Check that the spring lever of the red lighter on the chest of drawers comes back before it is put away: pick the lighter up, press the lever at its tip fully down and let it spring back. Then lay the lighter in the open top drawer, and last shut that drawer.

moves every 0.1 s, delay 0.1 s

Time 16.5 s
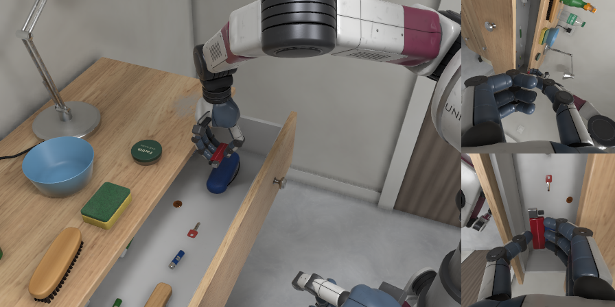C542 R495678452502600499407503538018t500482644i523518646m500518646r477518646e522570397 L526645343435534568455411502000t500500645i523489608m500489609r477489608e603586246

R500536503e487525508
R500543502e486529509
R500547500e486532511
R500547500e488532510
R500547500e489535511
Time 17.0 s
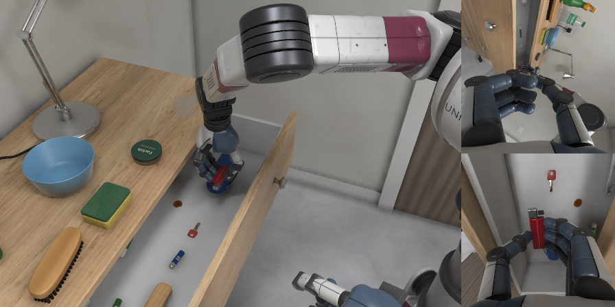C542 R495700452503600499407503538018t500482644i523517646m500518646r477518646e516586402 L526645343435534568455411502000t500500645i523489608m500489609r477489608e603586246

R500546500e491535510
R500544500e493534510
R500539500e495532509
R500530500
R500522500
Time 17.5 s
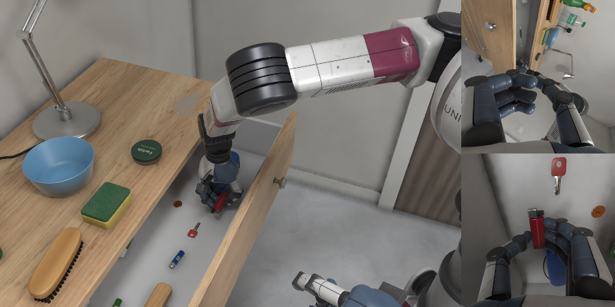C542 R494722453503600499407503538018t500482644i523517646m500518646r477518646e512602406 L526645343435534568455411502000t500500645i523489608m500489609r477489608e603586246

R500516500
R500511500
R500506500
Rt500519492i500489496m500488496r500489496
Rt500507498i500496499m500496499r500496499
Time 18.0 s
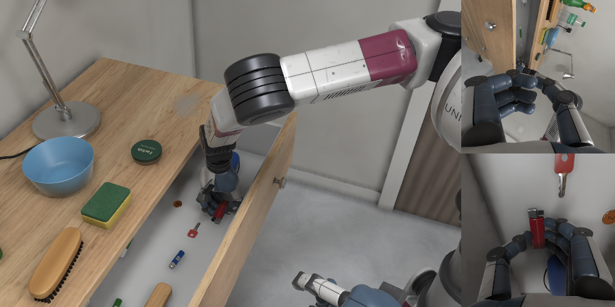C542 R494727453502600499407502538018t500482644i523517646m500518646r477518646e512606408 L526645343435534568455411502000t500500645i523489608m500489609r477489608e603586246

Rt500499500i500501500m500501500r500501500
Rt500498500i500502500m500502500r500502500
Rt500498499i500504500m500504500r500504500
Rt500497499i500504500m500505500r500505500
Rt500491500i500508501m500510501r500510501
Ri500509501m500510501r500510501
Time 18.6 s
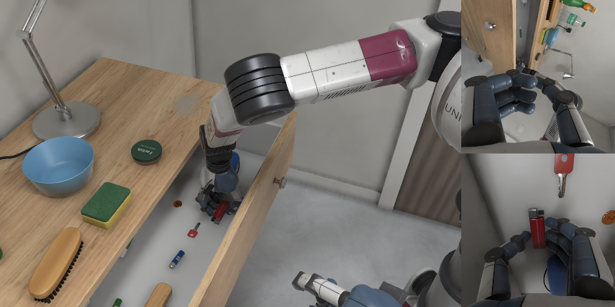C542 R494727453502600499407502538026t500478644i523521646m500522646r477522646e512606408 L526645343435534568455411502000t500500645i523489608m500489609r477489608e603586246

Rt500494501i500509501m500510501r500510501
R500501500i500507500r500508500
Rt500499500m500506500
Ri500504501
Rm500503501r500501501
